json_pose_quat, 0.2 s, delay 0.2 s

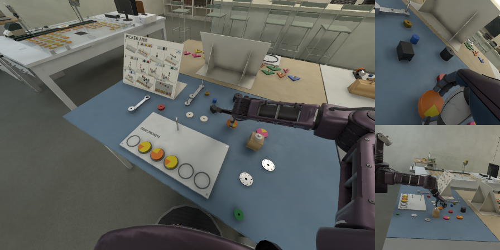R 560 -127 41, 0 0 -100, 96 -28 0, 44, tips 13 10 104, 20 67 105, 5 68 105, -8 34 48, -18 34 44. Base. Camera 127 13 508, 62 12 -78, 19 -98 0
{"arm": {"position": [0.560, -0.127, 0.041], "rotation": [0.000, 0.800, 0.599, 0.001], "gripper": 0.044, "thumb": [0.013, 0.010, 0.104], "index": [0.020, 0.067, 0.105], "middle": [0.005, 0.068, 0.105], "ring": [-0.008, 0.034, 0.048], "little": [-0.018, 0.034, 0.044]}, "base": [0.000, 0.000, 0.000]}

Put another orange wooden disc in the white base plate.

{"arm": {"position": [0.541, -0.121, 0.062], "rotation": [-0.001, 0.720, 0.694, 0.001], "gripper": 0.030, "thumb": [0.014, 0.028, 0.101], "index": [0.019, 0.057, 0.104], "middle": [0.005, 0.058, 0.103], "ring": [-0.008, 0.035, 0.047]}}
